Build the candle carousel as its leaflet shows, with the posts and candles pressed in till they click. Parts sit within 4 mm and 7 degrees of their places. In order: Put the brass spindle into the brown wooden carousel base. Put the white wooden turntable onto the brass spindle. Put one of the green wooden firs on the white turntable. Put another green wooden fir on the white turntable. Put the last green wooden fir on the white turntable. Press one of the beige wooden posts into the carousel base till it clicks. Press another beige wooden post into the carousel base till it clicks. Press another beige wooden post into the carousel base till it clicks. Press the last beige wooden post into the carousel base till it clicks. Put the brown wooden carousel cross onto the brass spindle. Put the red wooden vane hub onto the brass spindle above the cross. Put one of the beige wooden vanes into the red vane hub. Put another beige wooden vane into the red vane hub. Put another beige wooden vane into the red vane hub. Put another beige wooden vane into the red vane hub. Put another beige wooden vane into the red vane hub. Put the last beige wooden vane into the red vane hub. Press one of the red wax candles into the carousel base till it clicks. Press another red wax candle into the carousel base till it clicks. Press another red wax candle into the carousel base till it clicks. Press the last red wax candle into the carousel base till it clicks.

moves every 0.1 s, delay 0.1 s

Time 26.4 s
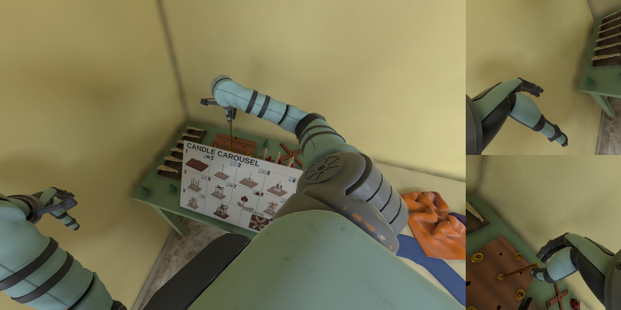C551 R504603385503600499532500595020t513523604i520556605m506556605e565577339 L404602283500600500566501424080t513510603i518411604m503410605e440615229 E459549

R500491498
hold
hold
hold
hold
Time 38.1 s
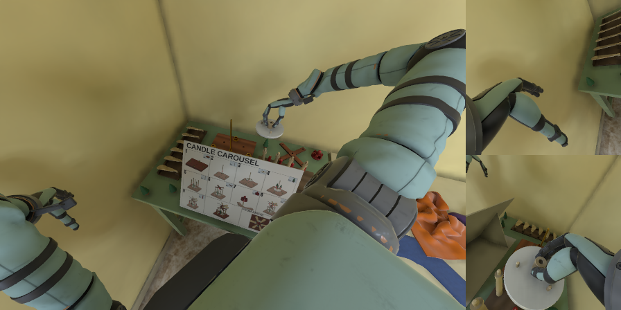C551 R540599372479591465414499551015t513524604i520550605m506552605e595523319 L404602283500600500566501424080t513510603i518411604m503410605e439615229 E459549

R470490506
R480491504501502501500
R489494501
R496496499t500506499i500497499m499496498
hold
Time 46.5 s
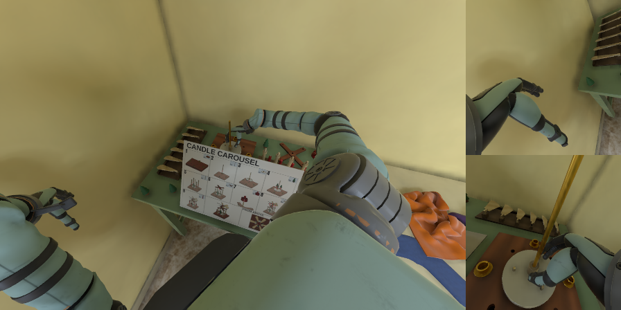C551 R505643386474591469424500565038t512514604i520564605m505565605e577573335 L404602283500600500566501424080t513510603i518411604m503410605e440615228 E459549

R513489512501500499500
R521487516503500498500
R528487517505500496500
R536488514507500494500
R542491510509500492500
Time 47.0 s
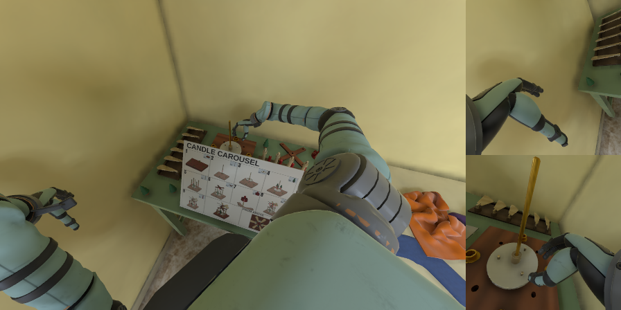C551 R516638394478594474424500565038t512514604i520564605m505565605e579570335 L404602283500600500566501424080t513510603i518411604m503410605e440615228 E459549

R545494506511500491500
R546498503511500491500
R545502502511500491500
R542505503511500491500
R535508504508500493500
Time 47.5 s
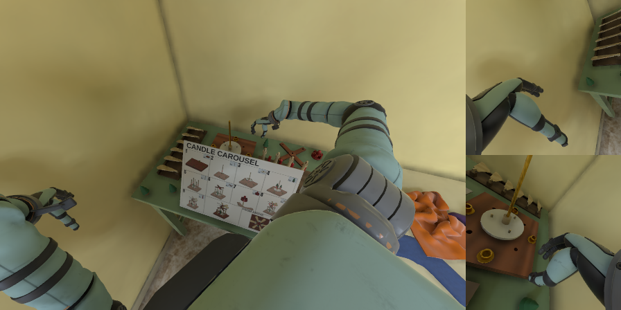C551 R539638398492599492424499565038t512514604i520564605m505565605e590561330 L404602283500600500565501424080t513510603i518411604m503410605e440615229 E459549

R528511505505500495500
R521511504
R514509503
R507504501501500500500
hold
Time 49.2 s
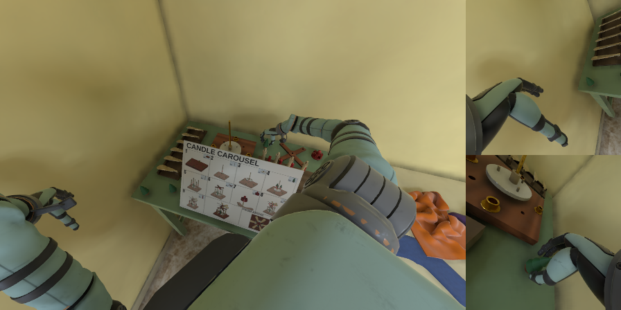C551 R555657401500600501424499565030t513518604i520561605m505561605e588574327 L404602283500600500566501424080t513510603i518411604m503410605e440615228 E459549

Rt500504500i500495500m500495500
R501498499t500504500i500495500m500495500
Rt500504500i500495500m500495500
Rt500504500i500495500m500495500
Rt500499500i500495500m500499500
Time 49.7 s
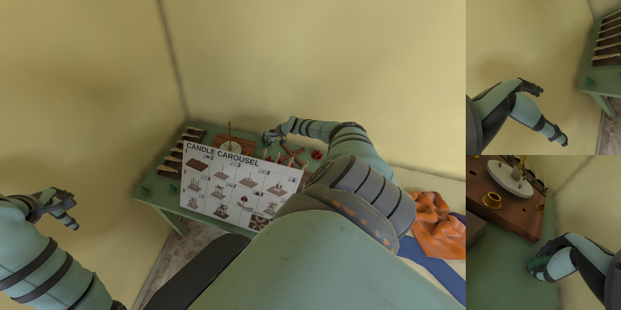C551 R555659401500600501424499565018t513523605i520554605m505554606e587576327 L404602283500600500566501424080t513510603i518411604m503410605e440615229 E459549

Rt500503499i499499500m500498499
Rt500504499
Rt501506499i499499499m500498499
hold
R500497499
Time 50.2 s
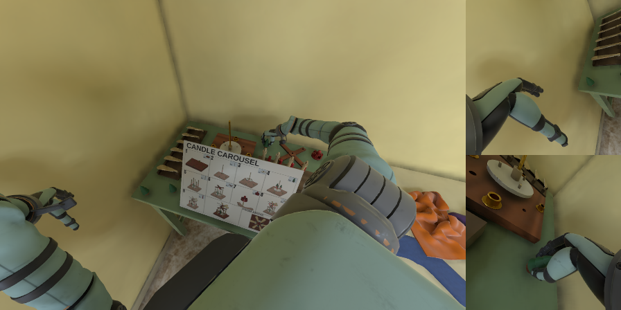C551 R555658401500600501424499565017t513524605i520553605m505554605e587576327 L404602283500600500566501424080t513510603i518411604m503410605e440615228 E459549

R500491499
R499484499500498500500
R496478500500495500500
R491474503500491500500
R480471506500487501500
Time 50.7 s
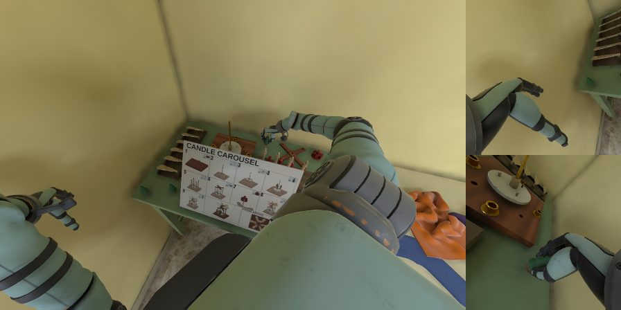C551 R554652402500600501420499561017t513524605i520553605m505554605e589572328 L404602283500600500566501424080t513510603i518411604m503410605e439615228 E459549

R471469508500484501500
R466471506501482501500
R462475504501482501500t499504499m500497499
R458479500500482501500
R456483496500482501500
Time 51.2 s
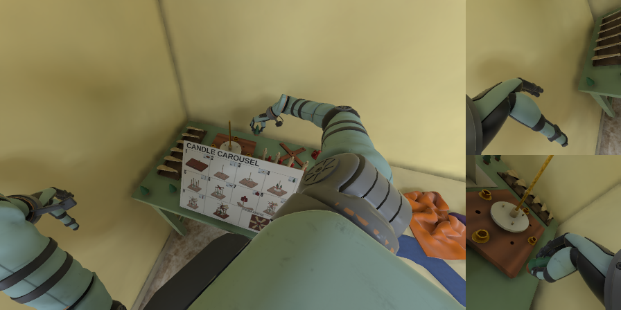C551 R538639405498600502407498536017t513524605i520553605m505554605e581568334 L404602283500600500566501424080t513510603i518411604m503410605e440615228 E459549

R455489492500482501500
R454495488500483501500
R453500484500483501500
R455503481500483501500
R461504479500484501500
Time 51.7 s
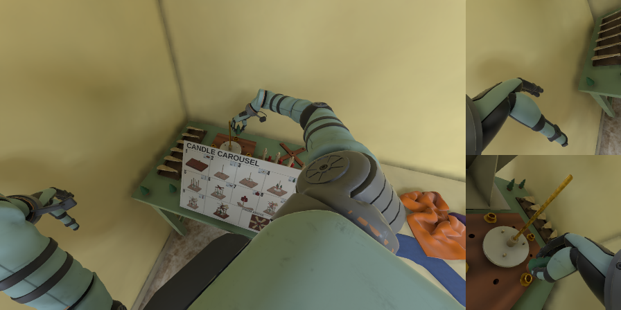C551 R511635400496600500400496499017t513524605i520553605m505554605e567569340 L404602283500600500566501424080t513510603i518411604m503410605e440615228 E459549

R469505479500487501500
R478503482500491501500
R486501485500495500500
R493500491500497500500
R498499496
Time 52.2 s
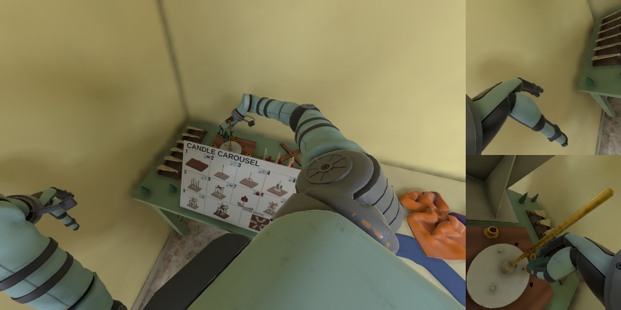C551 R497638391496600500402496481017t513524605i520553605m505554605e560572342 L404602283500600500566501424080t513510603i518411604m503410605e440615228 E459549

hold
hold
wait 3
R499499498502500498500
R497501497504500497500e501502499
R497505497505500497500
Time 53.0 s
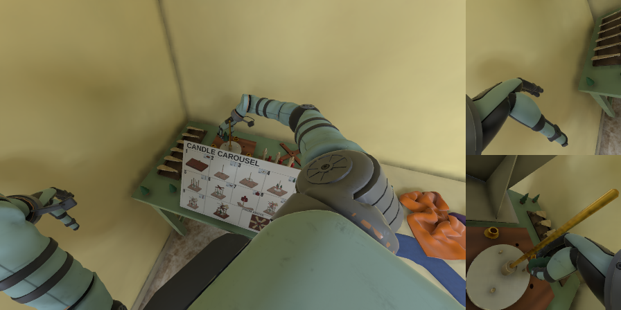C551 R497638391496600501402497480017t513524605i520553605m505554605e559572342 L404602283500600500566501424080t513510603i518411604m503410605e440615228 E459549

R497508497504500498500
R498508498
R500507498
R501505499
R500505499501500500500
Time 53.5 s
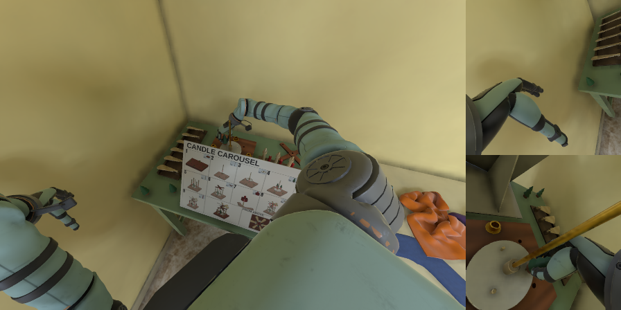C551 R496643391499600506402500480017t513524605i520553605m505554605e559574341 L404602283500600500566501424080t513510603i518411604m503410605e440615229 E459549

R500506499
R500506499
hold
R500499498
hold
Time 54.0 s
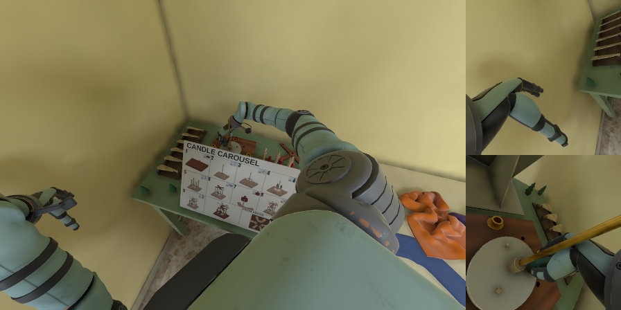C551 R496647391499600506402501480017t513524605i520553605m505554605e558576341 L404602283500600500566501424080t513510603i518411604m503410605e440615228 E459549

hold
hold
Rt499502500i500499500m500498500
Rt500501500i500499500m500499500
Rt500499500i500501500m500501500
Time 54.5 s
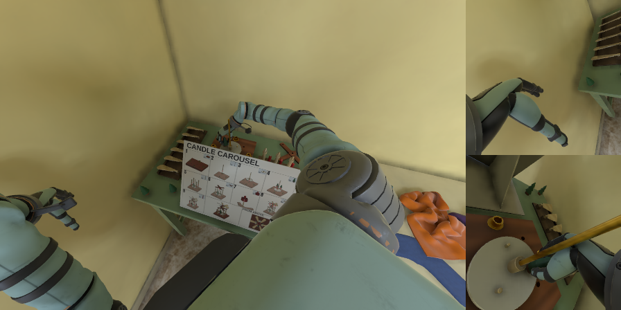C551 R496647391499600506402501480017t512524605i520553605m505554606e558576341 L404602283500600500566501424080t513510603i518411604m503410605e440615229 E459549

Rt500498500i500502500m500502500
Rt500498500i500503500m500503500
Rt500497500i500504500m500503500
Rt500494500i500508500m500507500
hold
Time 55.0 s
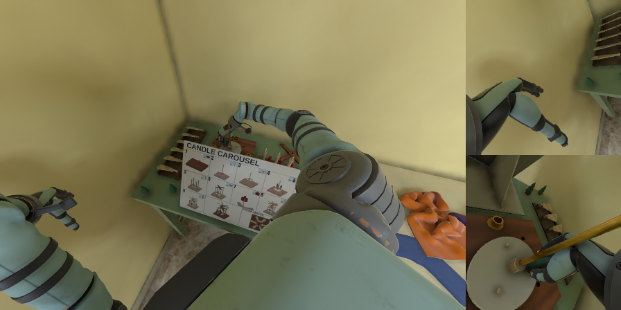C551 R496647391499600506402501480024t512521605i520556605m505558606e558576341 L404602283500600500566501424080t513510603i518411604m503410605e440615229 E459549

hold
hold
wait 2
R500495500
R500488502
R499480504
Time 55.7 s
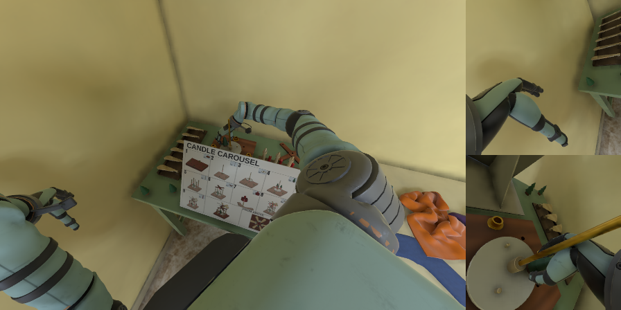C551 R496646391499600506402501480034t512516605i520562605m505563606e558576341 L404602283500600500566501424080t513510603i518411604m503410605e440615229 E459549

R499474506
R499473507
R498476506
R498482504
hold
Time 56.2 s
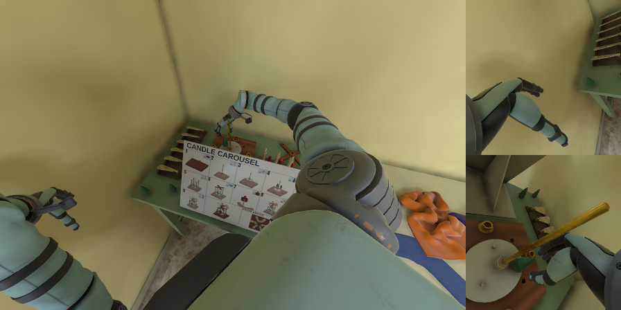C551 R496636394499600506402501480034t512516605i520562605m505563606e558570343 L404602283500600500566501424080t513510603i518411604m503410605e440615228 E459549

hold
hold
R500498498
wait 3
R496496499501499502500
R490491500504498505500
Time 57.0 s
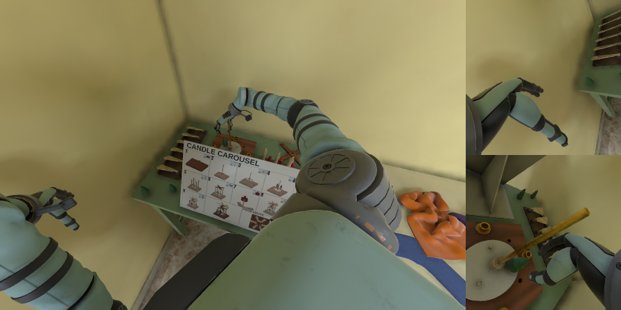C551 R495633395499600506402501480034t512516605i520562605m505563606e557569343 L404602283500600500566501424080t513510603i518411604m503410605e440615228 E459549

R484487501507496509500e500499500
R479482502509495513500e500497501
R473476503512494517500e501497501
R470470505515494520500e502497500
R468464507518496522500e503496500
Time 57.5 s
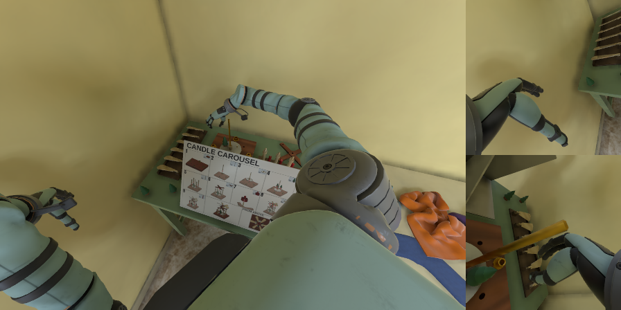C551 R483623398475594522407482469034t512516605i520562605m505563606e558568343 L404602283500600500565501424080t513510603i518411604m503410605e440615228 E459549

R468458508520499522500e503495501
R470454509521502522500e504496500
R474451511521506522500e504496500
R480451513521510519500e505494500
R488456514519514514500e505495500
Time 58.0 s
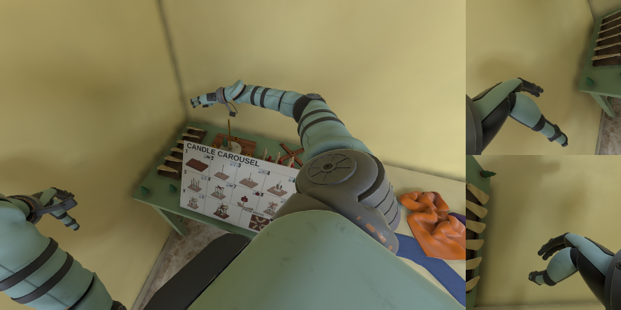C551 R466599405444563554417460461034t512516605i520562605m505563606e560565343 L404602283500600500566501424080t513510603i518411604m503410605e440615228 E459549

R495463514516517509500e505495500
R501472512512518503500e504494500
R506483509506518497500e504493500
R508494503499516492500e502491501
R509505496492513489500e501489501
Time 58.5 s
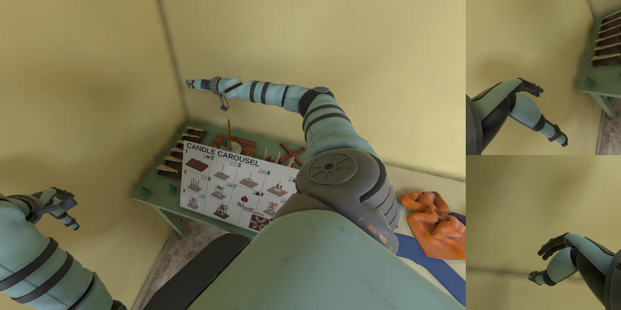C551 R465584413460545580411461477034t512516605i520562605m505563606e563560343 L404602283500600500565501424080t513510603i518411604m503410605e440615228 E459549

R508512490486510488500e498486502
R507516485481508489500e497484502
R507517481477506490500e496483502
R506515477476504491500
R506512474476503493500
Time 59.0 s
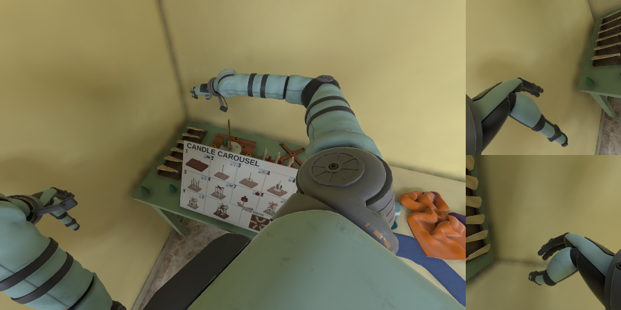C551 R471593408486572568402478503034t512516605i520562605m505563606e563553344 L404602283500600500566501424080t513510603i518411604m503410605e440615228 E459549

R507509473476502494500e497484501
R506506472477501494500e496484501
R506503472478501495500e495484501
R505500474480500496500e497486500
R504497476483499497500e498490500
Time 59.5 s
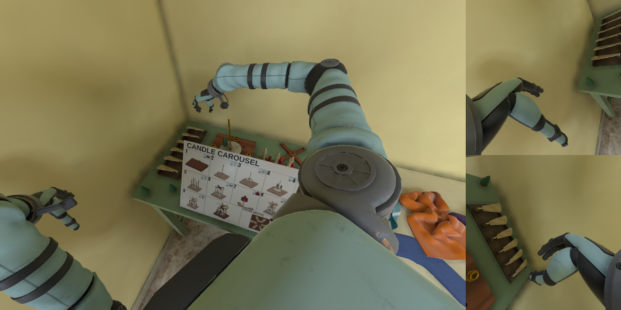C551 R475599393498595532401493512034t512516605i520562605m505563606e562543344 L404602283500600500565501424080t513510603i518411604m503410605e440615228 E459549

R503497478485499498500e499495500
R502496482488499499500e498495501
R501496487491499499500e499496500
R501496491494500500500e498497500 Le500500501
R500497494497500500500
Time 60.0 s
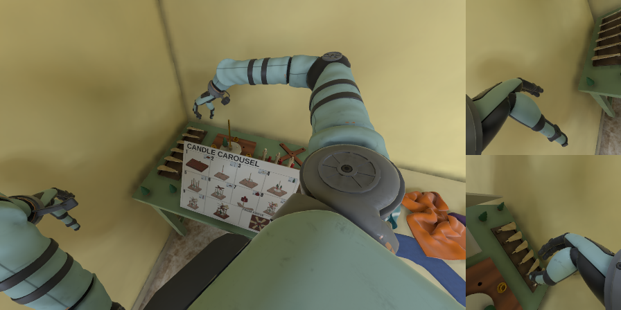C551 R476599381501600506401500511034t512516605i520562605m505563606e562540344 L404602283500600500566501424080t513510603i518411604m503410605e439615228 E459549

hold
hold
hold
R491501491500501500500i500501500
R481505484500503500500t500498499i500502500m500501499
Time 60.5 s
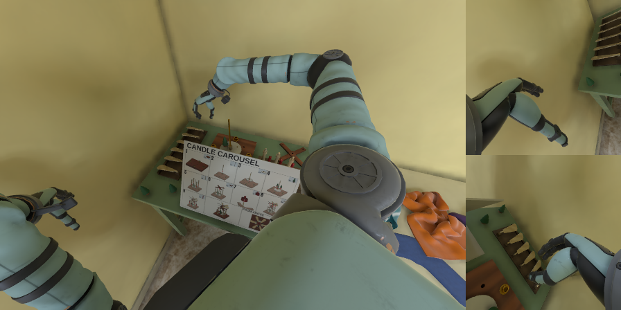C551 R476599380501600505401500511034t512516605i520562605m505563606e562539344 L404602283500600500566501424080t513510603i518411604m503410605e440615228 E459549

R471508479500505500500
R463511476500507500500t501498500
R458515476500509500500
R456517476500511501500e459502504
R457519477500512501500
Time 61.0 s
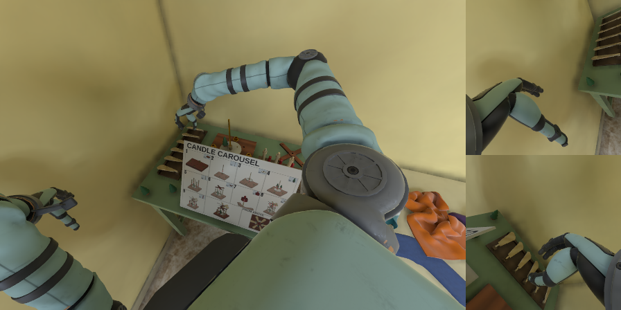C551 R457606369502600504403501524038t513514604i520564605m505564605e550539347 L404602283500600500566501424080t513510603i518411604m503410605e440615228 E459549

R459520477500513501500
R460521477500514501500
R460522476500515501500
R462524474500516501500
R465526471501517501500
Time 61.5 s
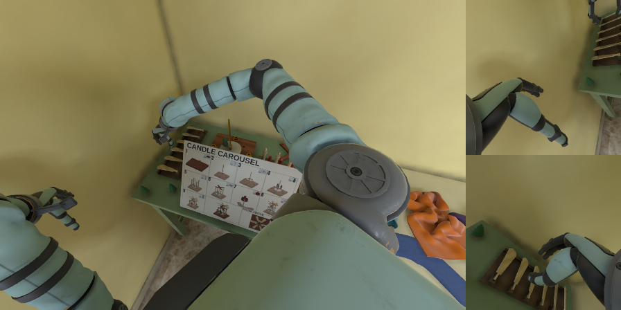C551 R437617358502600502411501545038t513514605i520564605m505564605e526544346 L404601283500600500566501424080t513510603i518411604m503410605e441615229 E459549

R468527468501517501500
R470527465500517501500
R474528463500517501500e459524475
R477528463500516501500
R480525467501514501500
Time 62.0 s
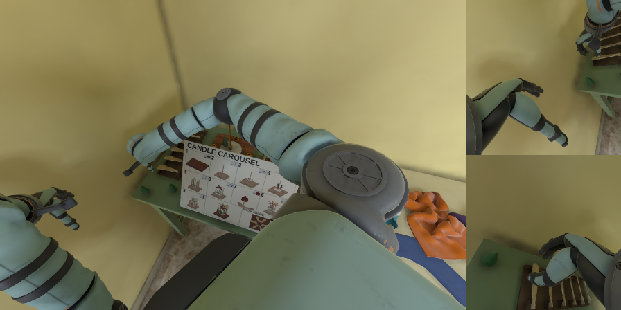C551 R420633341501600501430500571038t513514605i520564605m505564605e503558336 L404602283500600500566501424080t513510603i518411604m503410605e441615229 E459549

R483522471501511501500
R487517479500507501500
R491511486500503500500
R496505493
R499501498
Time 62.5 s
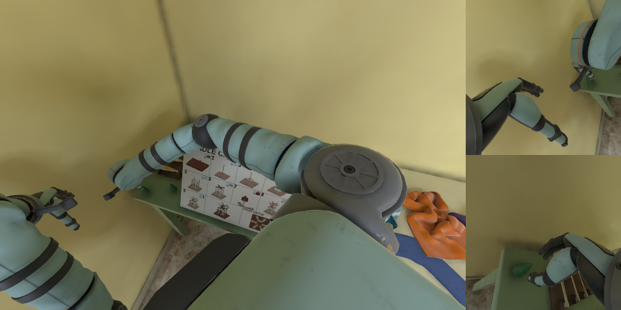C551 R410645327501600501443500582038t513514605i520564605m505564605e491568323 L404602283500600500566501424080t513510603i518411604m503410605e441615229 E459549

hold
hold
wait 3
R502498500
R502498501
hold
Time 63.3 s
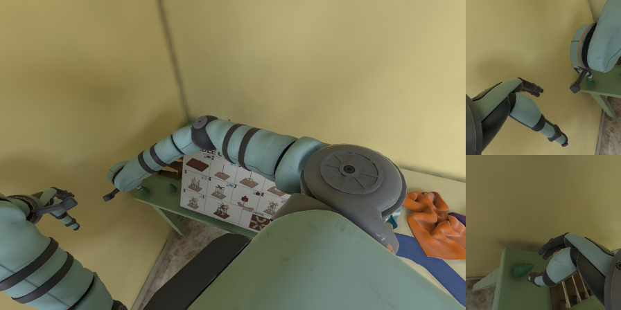C551 R410645327501600501443500582038t513514605i520564605m505564605e490569322 L404602283500600501566501424080t513510603i518411604m503410605e441615229 E459549

hold
hold
R500507498
R499516497
R499522498
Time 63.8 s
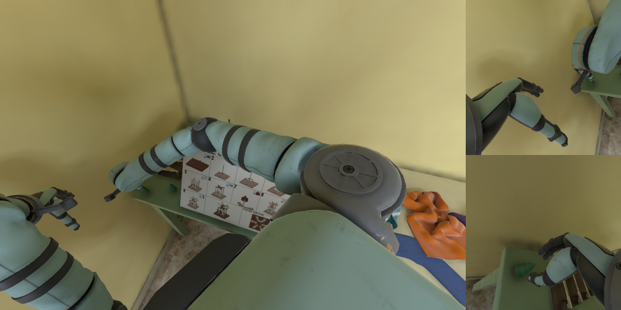C551 R410648327501600501443500582038t513514605i520564605m505564605e490570322 L404602283500600501566501424080t513510603i518411604m503410605e441615229 E459549

R500524499t500503500i500498500m500498500
R501521499t500505500i500495500m500496500
R501515499t500505500m500496500e496509490
R502507499t500505500i500495500m500496500
Rt500505500i500495500m500496500
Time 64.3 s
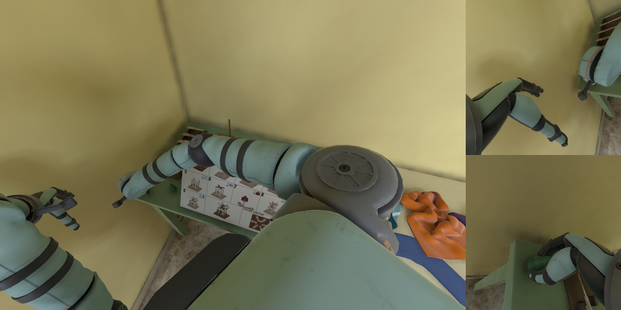C551 R409658327501600501443500582030t513518605i520560605m505561605e488577315 L404602283500600501566501424080t513510603i518411604m503410605e441615229 E459549

R501498500i500495500m500496500
Rt499505500i500495500m500496500
Rt499504500i500495500m500496500
Rt499500500i501500500m500496500
Rt500499500m500496501
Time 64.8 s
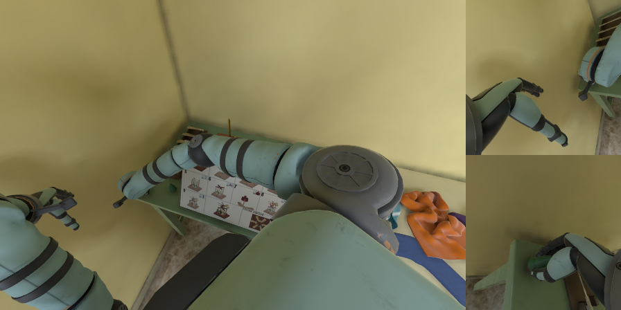C551 R409659327501600501443500582019t512523605i520554606m505555605e488577315 L404602283500600501566501424080t513510603i518411604m503410605e441615229 E459549

R501499499t501504499i500497499m501500500
Rt501507498m500500499
hold
R501497499t500505499i499498500
R501490499
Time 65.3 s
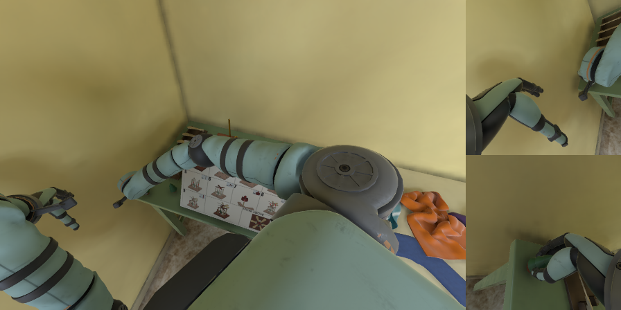C551 R409659327500600501443500582018t513524604i521553605m505555605e488577315 L404602283500600501566501424080t513510603i518411604m503410605e441615229 E459549

R502482500
R503472503
R505464508
R509461515e511473522
R513462523500500500500e515472524
